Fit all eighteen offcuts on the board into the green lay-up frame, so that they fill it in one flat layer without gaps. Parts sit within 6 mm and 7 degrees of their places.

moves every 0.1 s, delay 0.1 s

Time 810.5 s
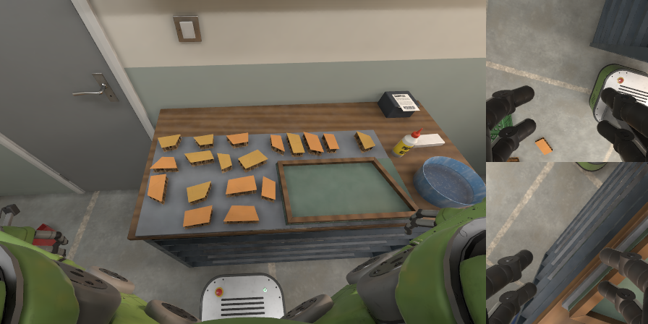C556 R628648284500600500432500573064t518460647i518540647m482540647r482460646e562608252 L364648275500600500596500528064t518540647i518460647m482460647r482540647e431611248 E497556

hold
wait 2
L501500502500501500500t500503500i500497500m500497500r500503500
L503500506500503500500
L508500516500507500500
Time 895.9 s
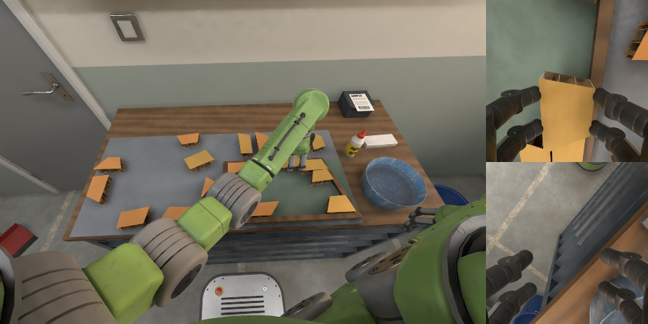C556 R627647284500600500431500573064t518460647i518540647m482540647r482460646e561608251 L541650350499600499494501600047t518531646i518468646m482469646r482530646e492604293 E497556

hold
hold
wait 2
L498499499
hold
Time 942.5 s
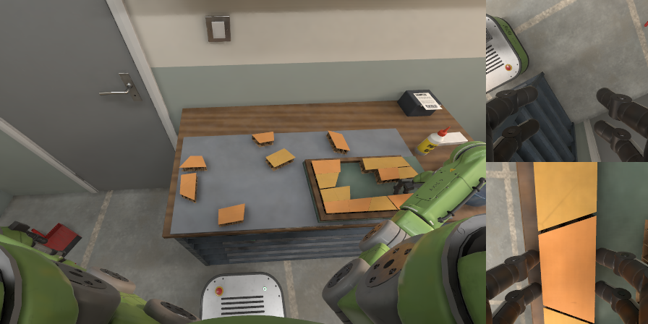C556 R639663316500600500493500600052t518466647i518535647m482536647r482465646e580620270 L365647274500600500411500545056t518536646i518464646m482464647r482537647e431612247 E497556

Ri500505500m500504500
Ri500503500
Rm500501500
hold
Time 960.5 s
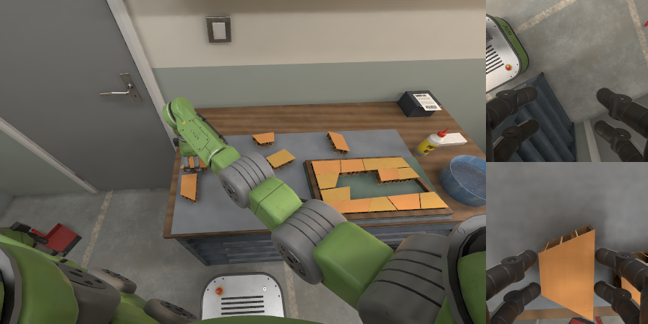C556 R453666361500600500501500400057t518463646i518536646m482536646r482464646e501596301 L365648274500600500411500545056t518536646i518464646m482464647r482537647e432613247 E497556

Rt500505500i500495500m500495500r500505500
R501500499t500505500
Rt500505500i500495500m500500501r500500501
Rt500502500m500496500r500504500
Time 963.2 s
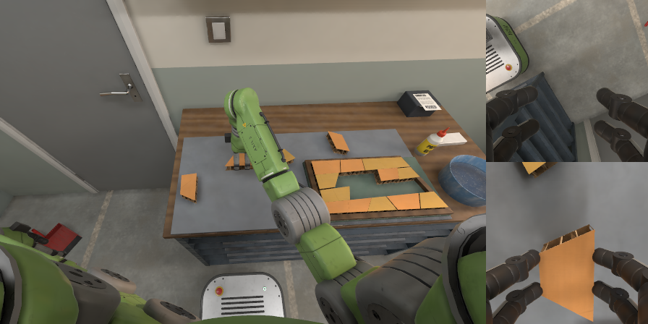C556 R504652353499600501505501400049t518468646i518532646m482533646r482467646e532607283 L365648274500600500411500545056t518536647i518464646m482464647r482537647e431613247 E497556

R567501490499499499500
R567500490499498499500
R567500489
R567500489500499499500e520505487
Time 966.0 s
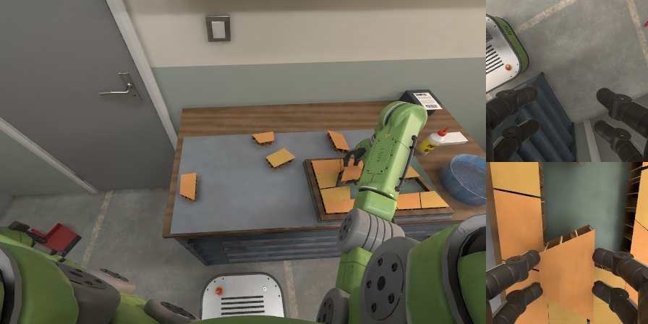C556 R597652339500600500511500401049t518468646i518532646m482533646r482467646e562607273 L365647274500600500411500545056t518536646i518464646m482464647r482537647e431612247 E497556

R501512499
R500515500
R498514500
R497510500
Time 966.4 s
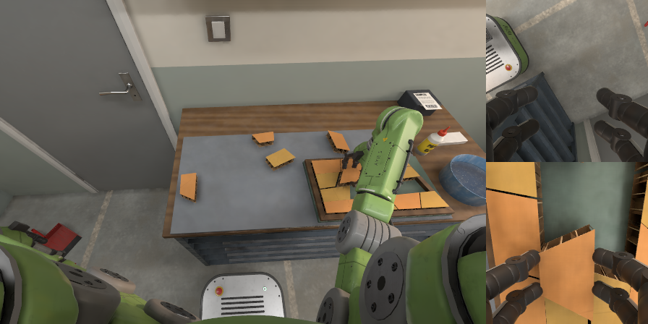C556 R597657339500600500511500401049t518468646i518532646m482533646r482467646e562610272 L365647275500600500411500545056t518536646i518464646m482464647r482537647e431612247 E497556

R497506500
R498503500
hold
R499501499t500507499i500490498m500490498r500511498
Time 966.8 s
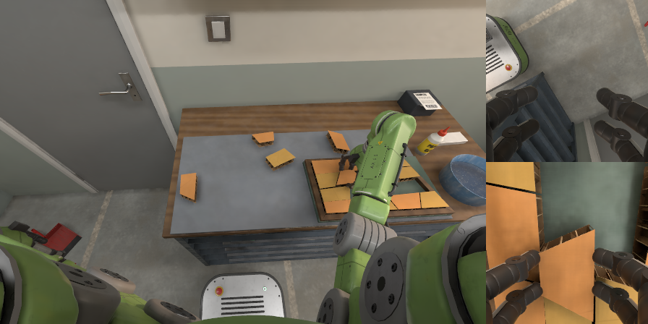C556 R596659340500600500511500401049t518468646i518532646m482533646r482467646e561611272 L365647275500600500411500545056t518536646i518464646m482464647r482537647e431612247 E497556

Rt500502500i500497500m500497500r500504500
Rt500499500i500501500m500501500r500499500
Rt500499500i500501500m500501500
Rt500498500i500502500m500502500r500498500
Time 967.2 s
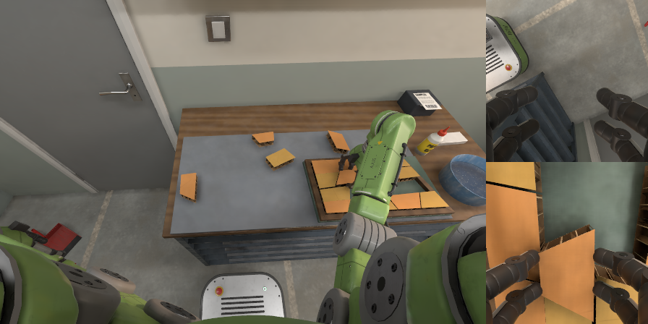C556 R596659340500600500511500401051t518467647i518533647m482534646r482466647e561611272 L365647275500600500411500545056t518536646i518464646m482464647r482537647e431612247 E497556

Rt500498500i500502500m500502500r500497500
Rt500496500i500505500m500505500r500495500
Rt500496500i500504500m500505500r500494500
Rm500506500r500494500
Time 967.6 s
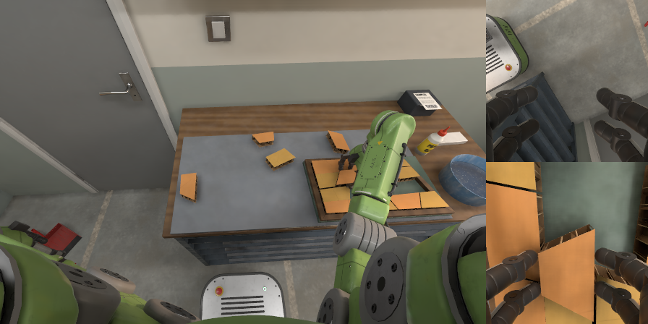C556 R596659340500600500511500401056t518464647i518536647m482535646r482464646e561611272 L365647275500600500411500545056t518536646i518464646m482464647r482537647e431612247 E497556

Rm500505501
hold
hold
Rr500501500
Rr500502500
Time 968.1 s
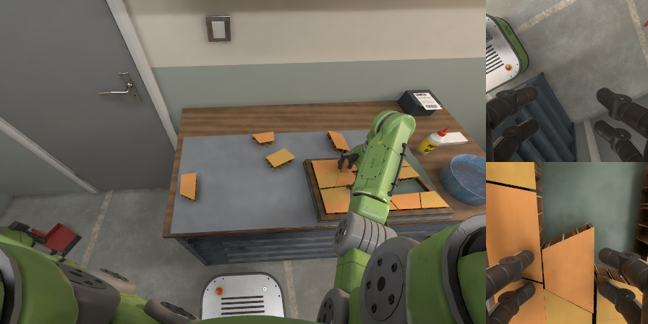C556 R596659340500600500511500401061t518461647i518538647m482540647r482460646e561611272 L365647275500600500411500545056t518536647i518464646m482464647r482537647e431612247 E497556

hold
R500500499
R500497499r500501500
R500493499
R498491500m500499500
R495492503m500498500
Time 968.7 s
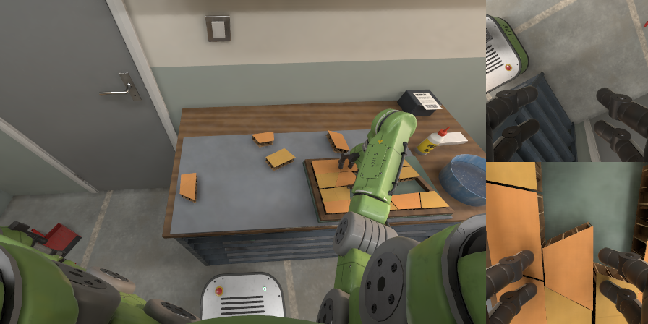C556 R595657340500600500510500401061t518461647i518538647m482541647r482461646e561610272 L365647274500600500411500545056t518536647i518464646m482464647r482537647e431612247 E497556

R486495509500499500500
R476497517
R464499526500499500500
R455500532500498500500
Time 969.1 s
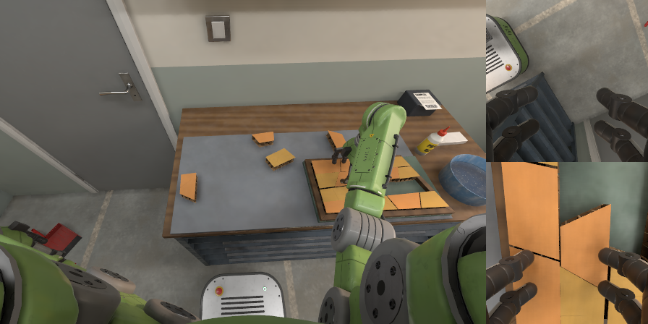C556 R586656347500600500512500401061t518461647i518538647m482540647r482461646e559609277 L365647275500600500411500545056t518536646i518464646m482464647r482537647e431612247 E497556

R449500536
R448499537501498501500
R447499537501498501500
R447499537501498500500
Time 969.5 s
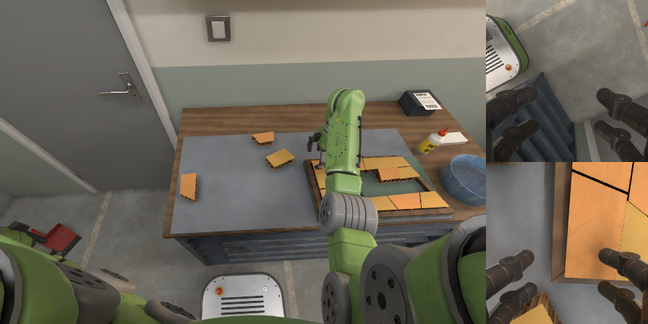C556 R564656363500600499515499401061t518461647i518538647m482539647r482461646e553608288 L365647274500600500411500545056t518536646i518464646m482464647r482537647e431612247 E497556

R448499537501498500500
R448498538501498501500
R448499537501498501500
R448499536502498501500
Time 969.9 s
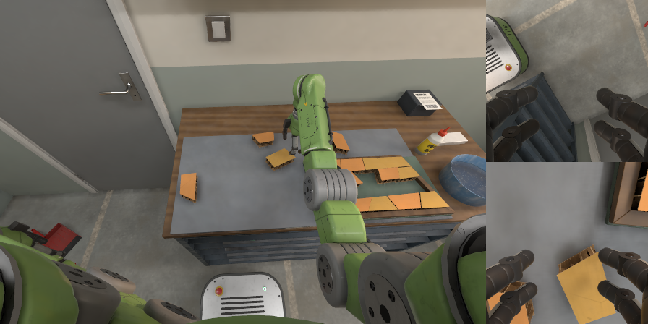C556 R545656377500600498517498401061t518461647i518538647m482539647r482461646e547605299 L365647274500600500411500545056t518536646i518464646m482464647r482537647e431612247 E497556

R454499532
R462498528502499501500
R473500519
R484503511
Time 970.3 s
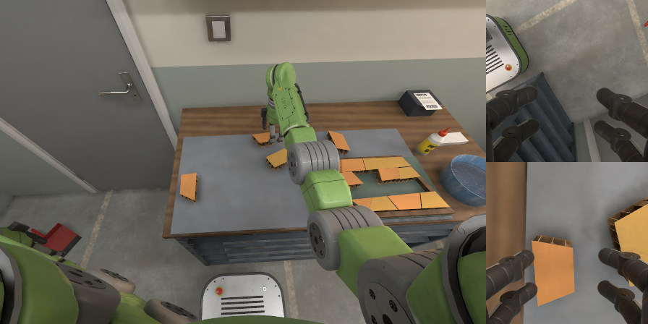C556 R526657390500600499519499402061t518461647i518538647m482539647r482461646e537595314 L365647274500600500411500545056t518536647i518464646m482464647r482537647e432612247 E497556

R494505505
R500505501501499500500
R502503499
hold
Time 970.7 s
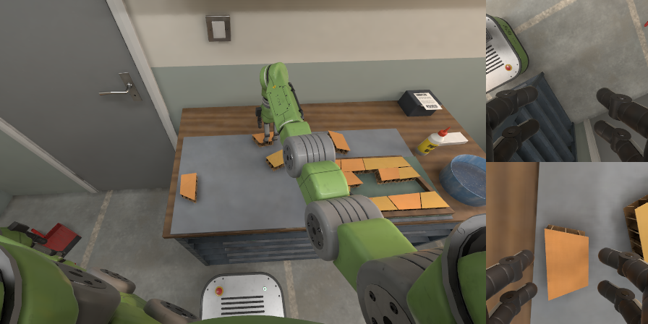C556 R524659392501600500520499402061t518461647i518538647m482539647r482461646e536594316 L365647274500600500411500545056t518536646i518464646m482464647r482537647e431612247 E497556

hold
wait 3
R502499499
hold
hold
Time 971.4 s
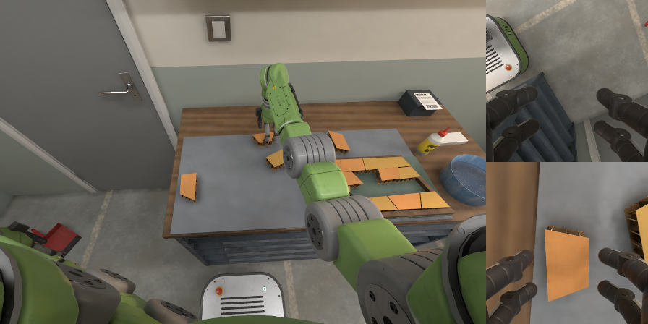C556 R524659392501600500520500402061t518461647i518538647m482539647r482461646e536595316 L365647274500600500411500545056t518536646i518464646m482464647r482537647e431612247 E497556

R501499498
hold
R501501498
R501505498
R501510498
R501513498
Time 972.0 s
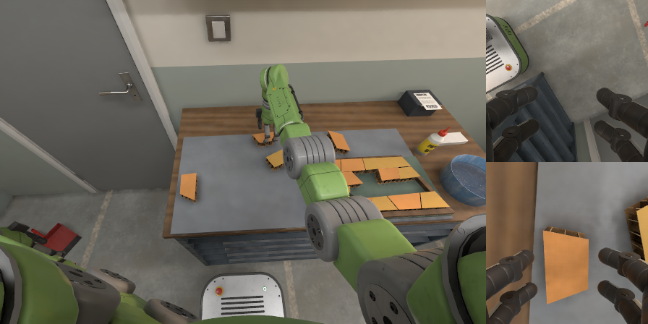C556 R524661392501600500520500402061t518461647i518538647m482539647r482461646e536596316 L365647274500600500411500545056t518536646i518464646m482464647r482537647e431612247 E497556

R501513498i500499500
R501509499t500504500i500494500m500494499r500506500
R501505499t500502500i500498500m500498499r500502500
Rt500502500i500497500m500497500r500503500
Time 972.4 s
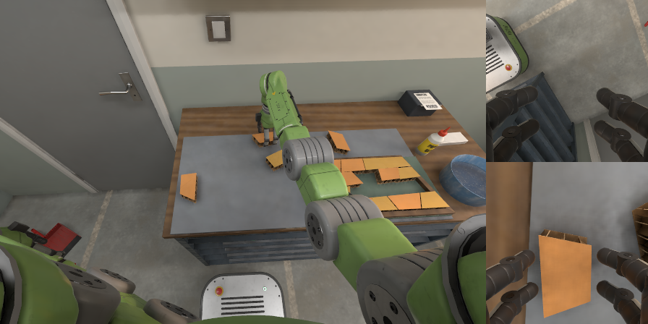C556 R524665392501600500520500402057t518463647i518536647m482537647r482463646e536597316 L365647274500600500411500545056t518536647i518464646m482464647r482537647e431612247 E497556

Rt500506499i500492499m500492499r500508499
Rt500503500i500497500m500497500r500503500
Rt500505500i500495500m500495500r500505500
Rt500501500i500499500m500499500r500501500
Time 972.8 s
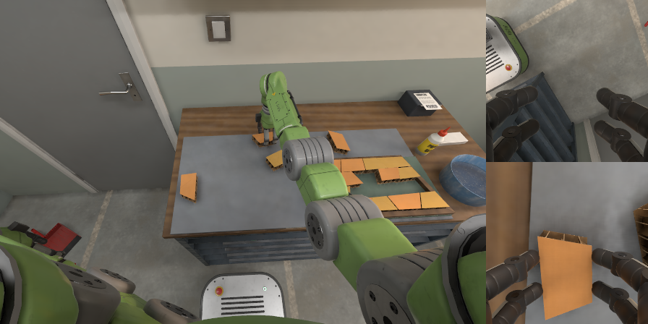C556 R524665392501600500520500402048t518467647i518531647m482533646r482467646e536597316 L365647274500600500411500545056t518536646i518464646m482464647r482537647e431612247 E497556

Rt500504499i500493499m500493499r500507499
Rt500507499i500488498m500488498r500512498
Rt500509498i500486497m500486497r500514497
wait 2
R501493499
R501485499
R501473499
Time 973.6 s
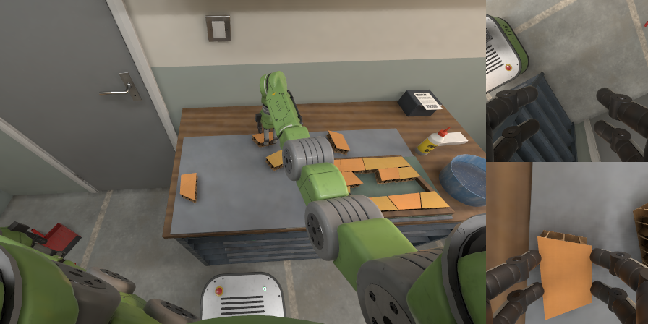C556 R524664392501600500520500402045t518468646i518530646m482531646r482468646e536596315 L365647274500600500411500545056t518536646i518464646m482464647r482537647e431612247 E497556

R502466497
R508471494
R516484490
R529494484499501501500
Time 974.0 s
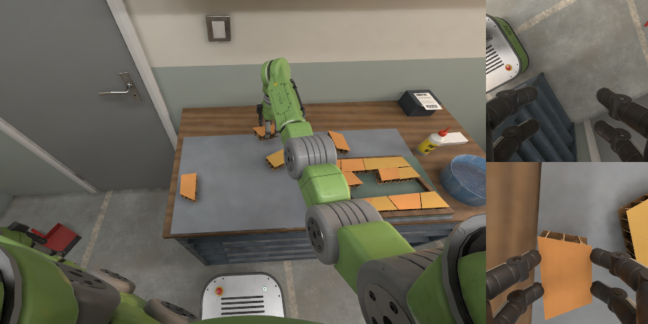C556 R526653391500600501520500402045t518468646i518530646m482531646r482468646e537594314 L365647274500600500411500545056t518536647i518464646m482464647r482537647e432612247 E497556

R541498478
R551500472499502500500
R556500468
R559500467
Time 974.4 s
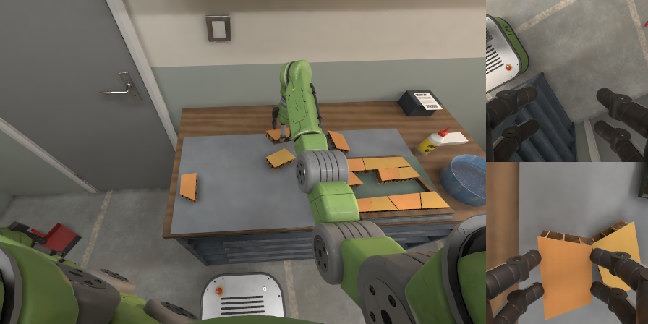C556 R544652381500600501518501402045t518468646i518530646m482531646r482468646e547601303 L365647274500600500411500545056t518536646i518464646m482464647r482537647e431612247 E497556

R559500467499502500500e524505474 Le500501500
R559500468
R559500468499502499500
R559501467
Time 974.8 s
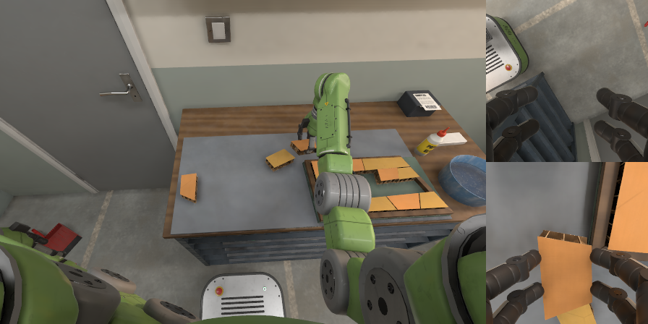C556 R567652368499600501516501401045t518468646i518530646m482531646r482468646e556605292 L365648274500600500411500545056t518536646i518464646m482464647r482537647e431614247 E497556

R559500467499501499500
R559500468499502500500
R559500468
R558500468500502499500
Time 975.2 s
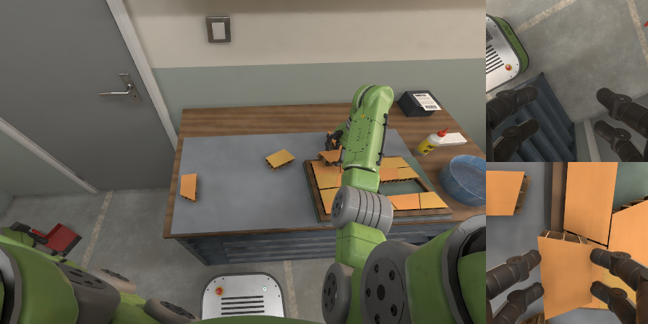C556 R591653355499600500513500401045t518468646i518530646m482531646r482468646e564605284 L365648274500600500411500545056t518536647i518464646m482464647r482537647e431613247 E497556

R555500469
R546500474499501499500
R535500480499501500500
R521500488
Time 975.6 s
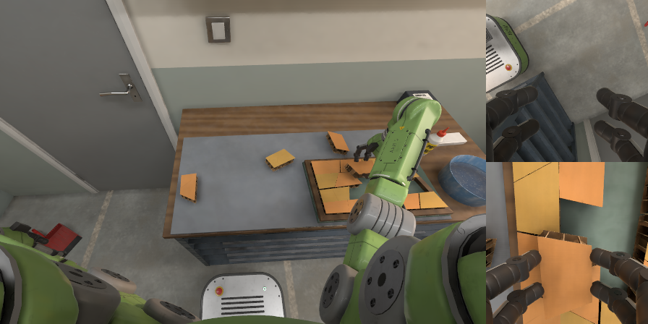C556 R611653344500600500512500401045t518468646i518530646m482531646r482468646e570605280 L365648274500600500411500545056t518536646i518464646m482464647r482537647e431613247 E497556

R511499494
R504499497
R500499498500500499500
hold
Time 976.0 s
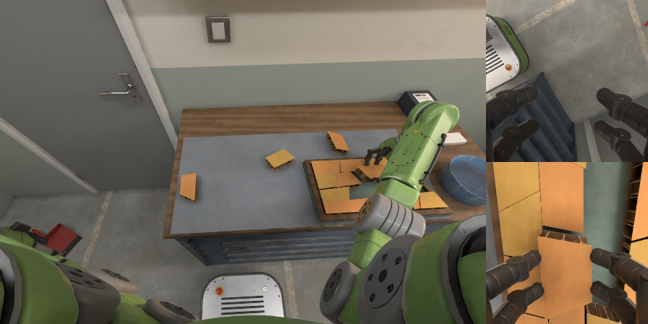C556 R617653341499600500511500401045t518468646i518530646m482531646r482468646e572604280 L365648274500600500411500545056t518536646i518464646m482464647r482537647e431613247 E497556

hold
hold
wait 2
R499500500
hold
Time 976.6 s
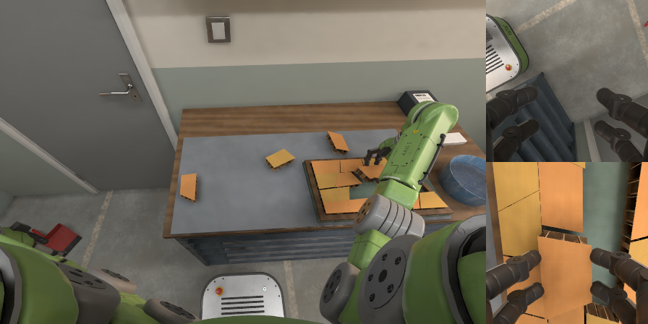C556 R617653341500600500511500401045t518468646i518530646m482531646r482468646e572605279 L365648274500600500411500545056t518536646i518464646m482464647r482537647e431613247 E497556

hold
hold
R500502499500501500500
R500506499500502500500
R500511499
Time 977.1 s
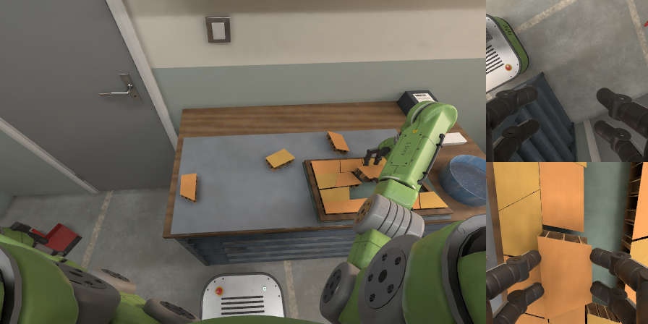C556 R616653341500600500511500401045t518468646i518530646m482531646r482468646e572605280 L365648274500600500411500545056t518536646i518464646m482464647r482537647e431613247 E497556

R500515499
R500514500
R499509501
R499504501
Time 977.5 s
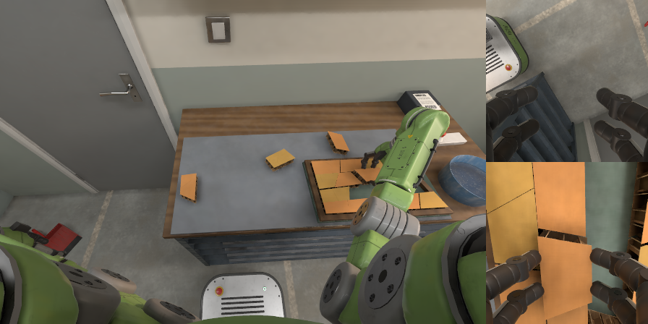C556 R616659341500600500510500400045t518468646i518530646m482531646r482468646e572608280 L365648274500600500411500545056t518536646i518464646m482464647r482537647e431613247 E497556

R500503500t500506499i500490498m500490498r500510498
R500501500t500502500i500497500m500497500r500503500
Rt500499500i500501500m500501500r500499500
Rt500499500i500501500m500501500r500499500
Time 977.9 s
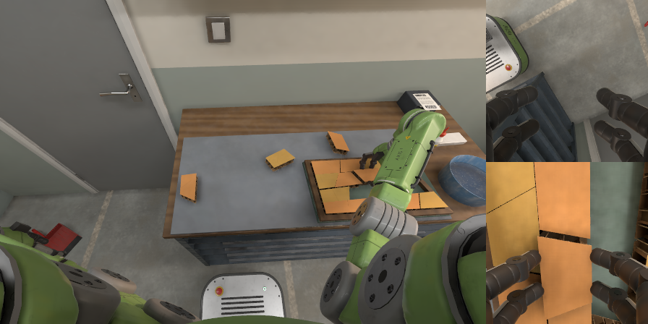C556 R616660342500600500510500400047t518468647i518531647m482532647r482467647e572608280 L365648274500600500411500545056t518536647i518464646m482464647r482537647e431613247 E497556

Rt500498500i500502500m500502500r500498500
Rt500498500i500502500m500502500r500498500
Rt500496500i500504500m500504500r500496500
Rt500497500i500503500m500503500
hold
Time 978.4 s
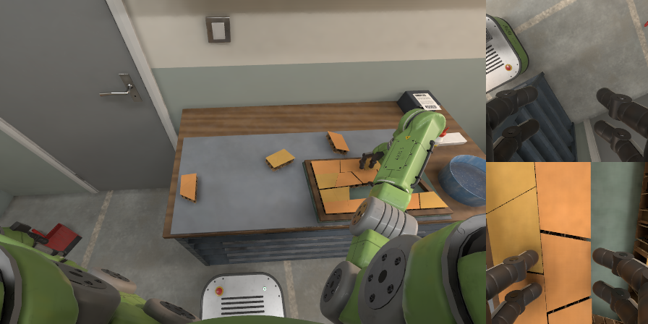C556 R616660342500600500510500400054t518464647i518534647m482535647r482465646e572608280 L365648274500600500411500545056t518536646i518464646m482464647r482537647e431613247 E497556

hold
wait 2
R500496499
R500493499t500503500i500497500m500497500r500503500
R502491499t500505500i500495500m500495500r500505500
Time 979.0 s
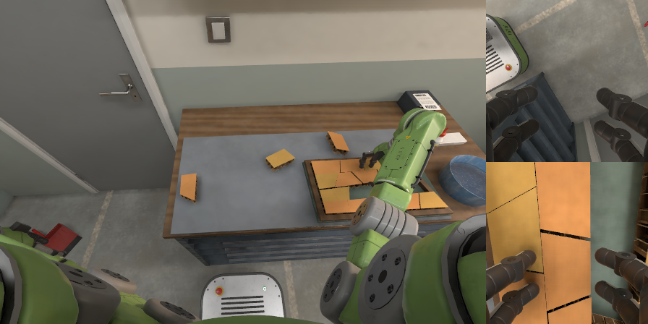C556 R616659342500600500510500400055t518464647i518535647m482536647r482463646e572608280 L365648274500600500411500545056t518536646i518464646m482464647r482537647e431613247 E497556

R506492498t500505500i500495500
R516495496t500505500i500495500m500495500r500505500
R527498493t500505500i500495500m500495500r500505500
R541499491t500505500i500494500m500495500r500505500
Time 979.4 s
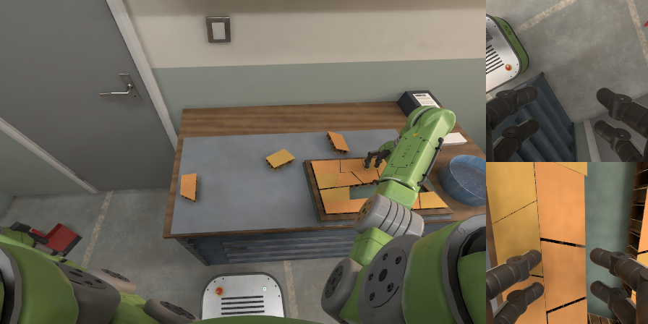C556 R623657341500600500509500400043t518470647i518529647m482530647r482469646e576606281 L365648274500600500411500545056t518536646i518464646m482464647r482537647e431613247 E497556

R551499489500499500500t500505500i500494500m500495500r500505500
R556499488t500505500i500494500m500495500r500505500
R556499488t500505500i500494500m500495500r500505500
R547499490501499499500t500505500i500494500m500495500r500505500
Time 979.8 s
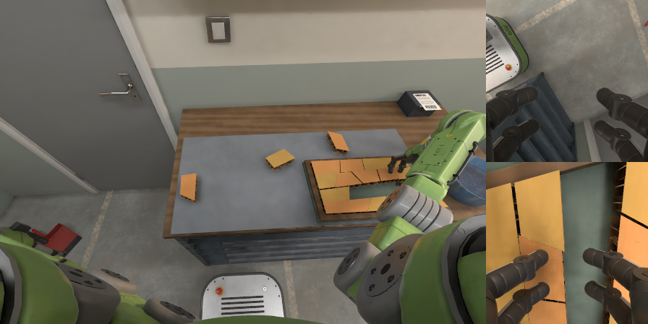C556 R642657337499600499510499401031t518476647i518522647m482525647r482474646e585602283 L365648274500600500411500545056t518536647i518464646m482464647r482537647e431613247 E497556

R535498492t500505500i500494500m500495500r500505500
R521498495t500505500i500494500m500495500r500505500
R511498497t500505500i500494500m500495500r500505500
R503499498t500505500i500494500m500495500r500505500
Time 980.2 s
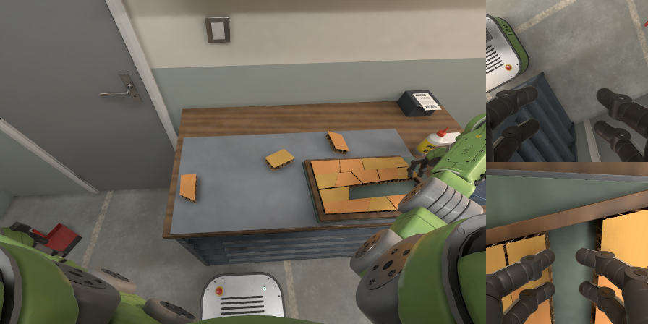C556 R655657334499600500511500401016t518483647i518515647m482518647r482481646e596597285 L365648274500600500411500545056t518536646i518464646m482464647r482537647e431613247 E497556

Rt500505500m500495500r500505500
Rt500505500m500495500r500505500
Rt500504500m500495500r500505500
Rm500496500r500505500
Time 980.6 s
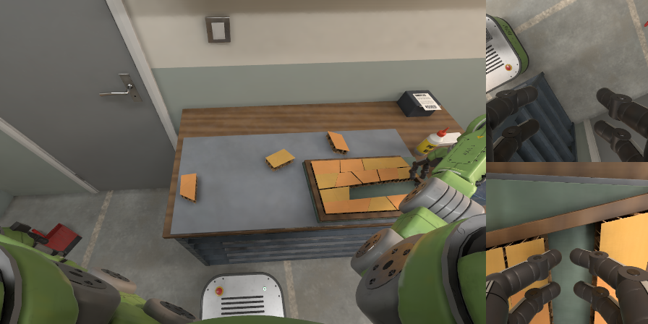C556 R655657334500600500511500401006t518489647i518511647m482513647r482486647e596597285 L365648274500600500411500545056t518536647i518464646m482464647r482537647e431613247 E497556

Rt500503499i500494498m500495498r500505498
R499501500t500501500i500498500m500499500r500501500
R498504500t500499500i500501500r500500501
R498509500r500500501
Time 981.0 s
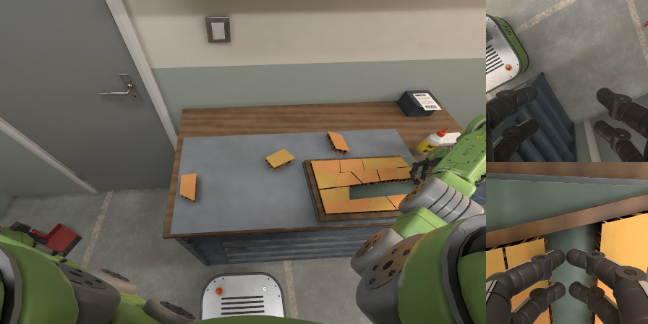C556 R655658334500600500511500401001t518491646i518508646m482510646r482490646e596597285 L365648274500600500411500545056t518536647i518464646m482464647r482537647e431613247 E497556

R498513499t500499500i500502500
R499512499
R499509499
R499504501
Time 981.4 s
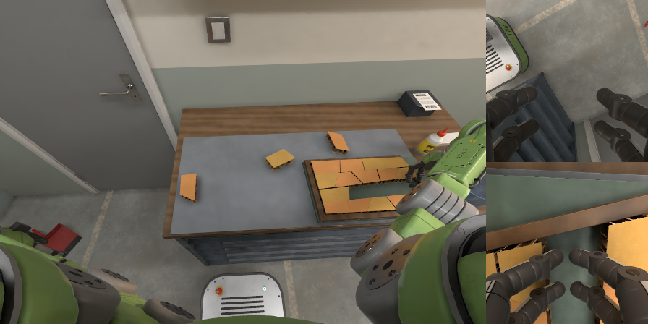C556 R655663334500600500511500401004t518490646i518510646m482510647r482490647e596600285 L365648274500600500411500545056t518536647i518464646m482464647r482537647e431613247 E497556

R499501502
R499499503r500499500
R499500503
Rr500497501
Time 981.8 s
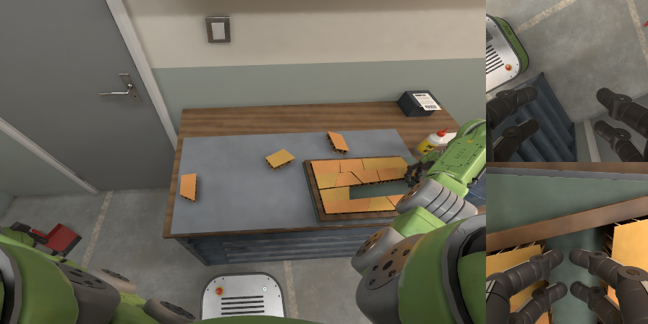C556 R655664335500600500511500401005t518490646i518510646m482510647r482493645e596600286 L365648275500600500411500545056t518536646i518464646m482464647r482537647e431613247 E497556

R499499500
R499497497r500494502
R500496494
R500496494r500494502
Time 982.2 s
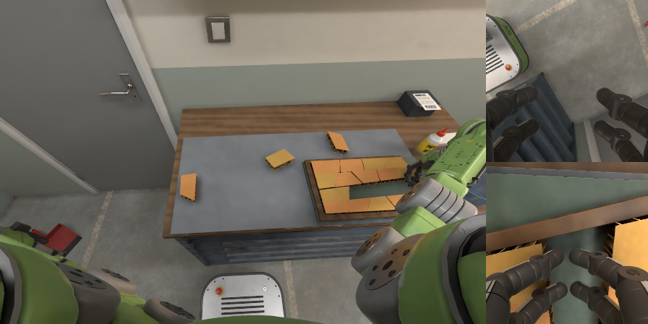C556 R655663335500600500511500401004t518490646i518510646m482510647r482490646e596600285 L365648274500600500411500545056t518536647i518464646m482464647r482537647e431613247 E497556

Rr500499501
Rr500501500
hold
Rr500502499
R500495499
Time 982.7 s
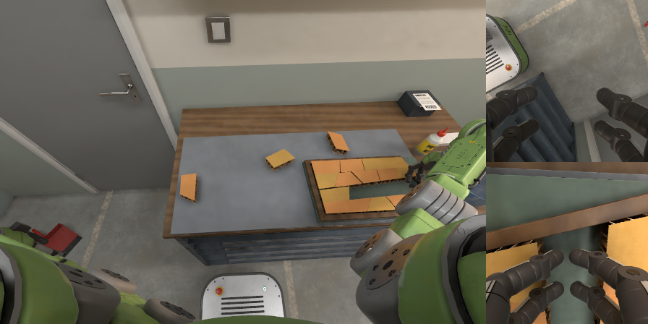C556 R655663334500600500511500401004t518490646i518510646m482510647r482489647e596600285 L365648274500600500411500545056t518536647i518464646m482464647r482537647e431613247 E497556

R499490499t500497500i500503500m500503500r500497500
R498486499t500491500i500509500m500509500r500491500
R494486500t500486500i500514500m500514500r500486500
R486490503500499500500t500484500i500517500m500517500r500483500
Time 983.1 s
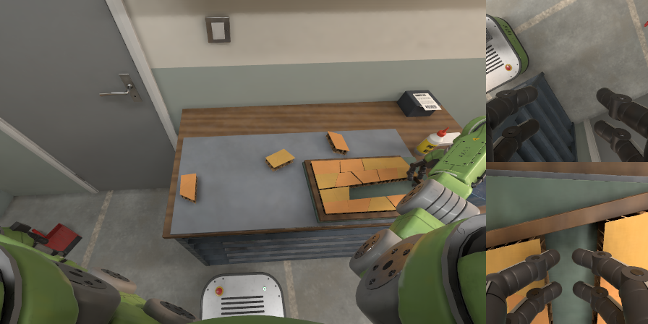C556 R654658334500600500511500401020t518481646i518517646m482518647r482482647e595598285 L365648274500600500411500545056t518536647i518464646m482464647r482537647e431613247 E497556

R475496505500497500500t500483500i500518500m500518500r500482500
R460499509500496500500t500483500i500519500m500518500r500481500
R449499512500496500500t500486500i500515500m500515500r500485500
R442500513500495500500
